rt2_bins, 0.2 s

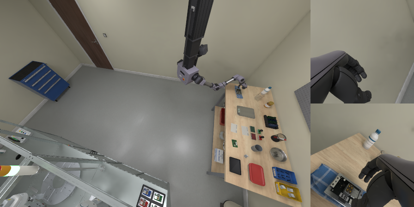R 646 -555 206, 1 0 -100, 76 -65 1, 47, tips 15 16 124, 23 78 125, 5 78 125, -11 40 66, -27 38 60. L 480 329 224, 25 6 -97, -93 -25 -26, 29, tips 15 -25 124, 22 -69 125, 5 -69 125, -13 -69 122, -33 -70 109. Base. Camera -899 -948 1594, 16 51 -85, 89 -45 -11

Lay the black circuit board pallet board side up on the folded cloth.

0 108 136 146 128 128 128 131 128 128 128 128 128 128 128 128 128 128 128 128 128 128 128 128 128 128 128 128 128 180 128 128 128 128 128 128 128 128 128 128 128 128 128 128 128 128 128 128
